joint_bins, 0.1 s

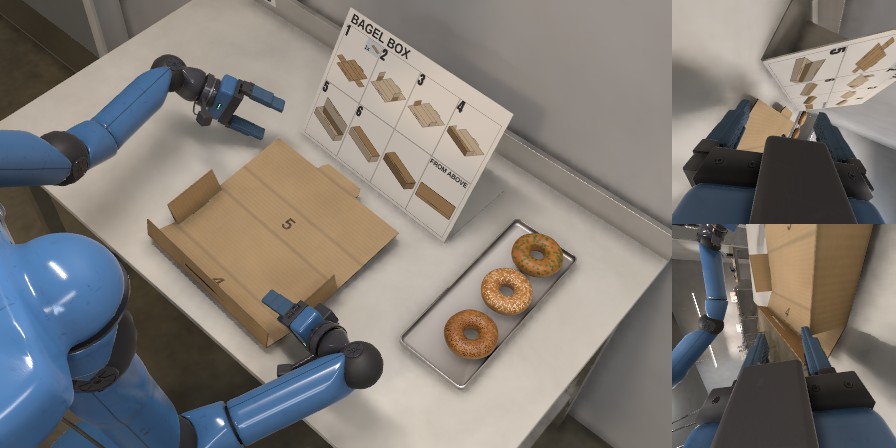R joints 24 -1 100 70 -111 -11, 421 -156 94, 9 92 -38, 20 -39 -90, 48. L joints 14 36 50 61 -70 7, 734 185 91, 50 -73 -47, 27 -39 88, 94. Torso joints 681. Base. Camera -57 -720 1356, 44 39 -81, 67 -74 0

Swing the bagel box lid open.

128 127 128 128 128 128 136 128 128 128 128 128 128 254 128 128 128 128
